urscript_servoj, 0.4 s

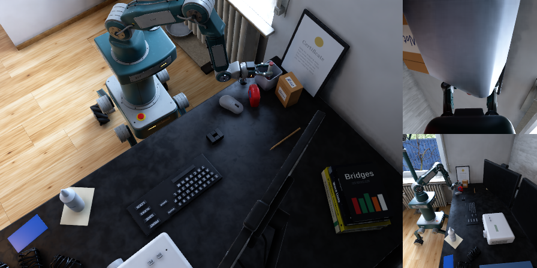R joints -41 55 114 157 77 4, 435 456 95, 46 89 -5, -89 46 0, 32. Camera 1114 -317 1435, -38 24 -89, 54 84 0
servoj([-0.7086, 0.9643, 1.9845, 2.7440, 1.3470, 0.0733])
rq_move(140)

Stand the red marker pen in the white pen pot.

rq_move(103)
